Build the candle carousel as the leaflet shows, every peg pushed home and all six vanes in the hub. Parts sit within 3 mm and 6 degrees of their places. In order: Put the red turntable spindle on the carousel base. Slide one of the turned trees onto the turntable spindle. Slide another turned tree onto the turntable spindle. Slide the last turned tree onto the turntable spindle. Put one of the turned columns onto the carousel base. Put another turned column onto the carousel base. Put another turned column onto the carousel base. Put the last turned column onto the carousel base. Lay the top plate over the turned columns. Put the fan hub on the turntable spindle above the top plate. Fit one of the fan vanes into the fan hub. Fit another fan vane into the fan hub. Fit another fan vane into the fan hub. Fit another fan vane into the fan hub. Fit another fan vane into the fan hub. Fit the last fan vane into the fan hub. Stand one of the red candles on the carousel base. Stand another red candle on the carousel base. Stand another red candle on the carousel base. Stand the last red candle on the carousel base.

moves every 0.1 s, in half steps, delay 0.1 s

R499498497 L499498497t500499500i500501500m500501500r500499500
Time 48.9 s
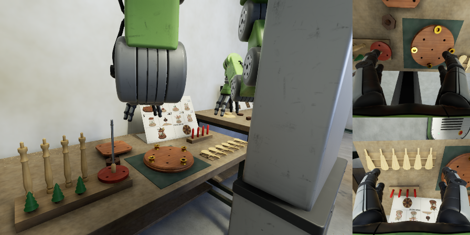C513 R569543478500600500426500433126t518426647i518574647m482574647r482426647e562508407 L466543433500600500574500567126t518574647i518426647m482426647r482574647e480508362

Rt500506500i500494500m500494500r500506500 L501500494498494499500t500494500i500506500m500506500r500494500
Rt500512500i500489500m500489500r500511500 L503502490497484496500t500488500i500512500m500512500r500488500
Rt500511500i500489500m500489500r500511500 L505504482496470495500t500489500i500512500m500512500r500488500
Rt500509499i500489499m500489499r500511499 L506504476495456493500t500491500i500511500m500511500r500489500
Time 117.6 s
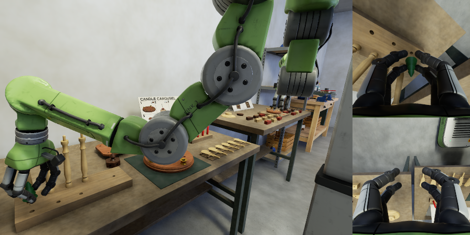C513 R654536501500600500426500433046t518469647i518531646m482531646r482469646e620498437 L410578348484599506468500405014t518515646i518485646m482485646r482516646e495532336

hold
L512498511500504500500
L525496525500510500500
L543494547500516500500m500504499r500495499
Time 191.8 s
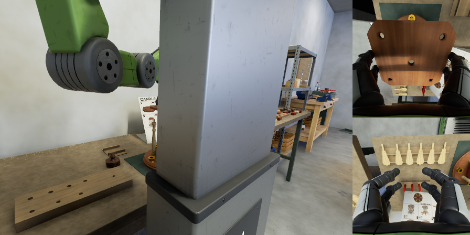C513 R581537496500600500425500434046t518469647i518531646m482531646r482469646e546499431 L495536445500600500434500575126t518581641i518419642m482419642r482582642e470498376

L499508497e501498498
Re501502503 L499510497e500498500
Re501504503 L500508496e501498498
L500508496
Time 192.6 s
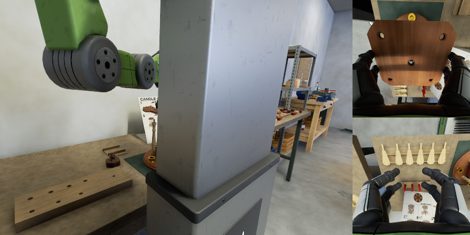C513 R581537496500600500425500434046t518469647i518531646m482531646r482469646e546499432 L495540445501600501434500575126t518581641i518419642m482419642r482582642e469499375

L500508496
L499508497
L499508497
L499508497500500500500
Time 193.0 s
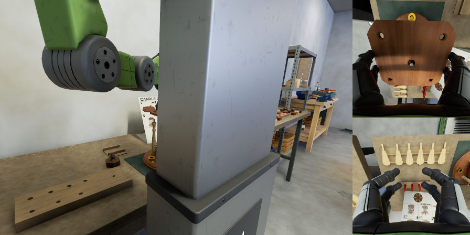C513 R581537496500600500425500434046t518469647i518531646m482531646r482469646e546499432 L495542445501600501434500575126t518581641i518419642m482419642r482582642e469501375

L499508497
L499508497
L499508497
L500508496
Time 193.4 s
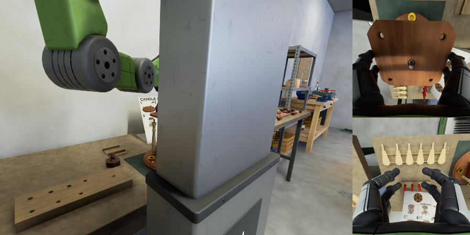C513 R581537496500600500425500434046t518469647i518531646m482531646r482469646e546499432 L495545445501600500434500575126t518581641i518419642m482419642r482582642e469502375

L502508496
L502506496
L499502497
hold
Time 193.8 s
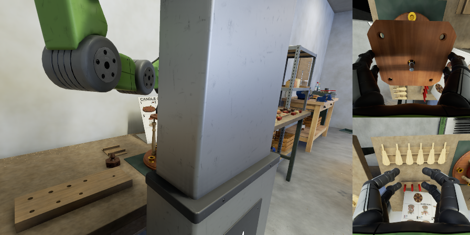C513 R581537496500600500425500434046t518469647i518531646m482531646r482469646e546499432 L495546445501600500434500575126t518581641i518419642m482419642r482582642e469503374

hold
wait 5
L502500496
L502502496
L502504496
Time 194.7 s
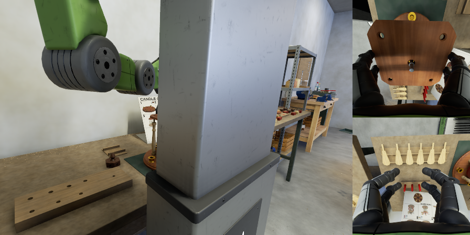C513 R581537496500600500425500434046t518469647i518531646m482531646r482469646e546499432 L495547445501600500434500575126t518581641i518419642m482419642r482582642e469503374

L501506498
L499508497
L499510497
L500510496
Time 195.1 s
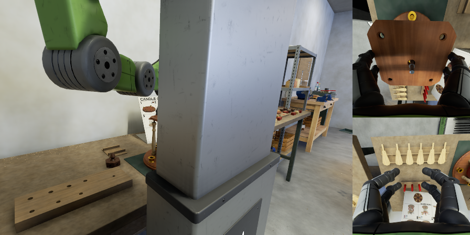C513 R581537496500600500425500434046t518469647i518531646m482531646r482469646e546499432 L495548445501600500434500575126t518581641i518419642m482419642r482582642e469504374

L499508497
L500510496
L502514496
L501510498
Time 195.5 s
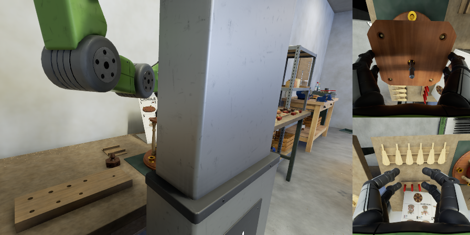C513 R581537496500600500425500434046t518469647i518531646m482531646r482469646e546499432 L495550445501600500434500575126t518581641i518419642m482419642r482582642e469505374

L501508498
L500508496
L502506496
hold
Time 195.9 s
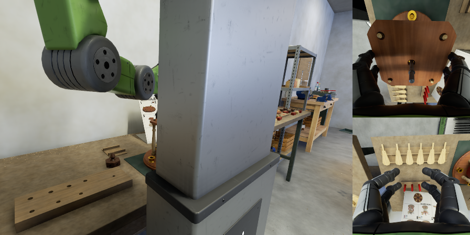C513 R581536496500600500425500434046t518469647i518531646m482531646r482469646e546499432 L495552445501600501434500575126t518581641i518419642m482419642r482582642e469507374

hold
L501498498
hold
hold
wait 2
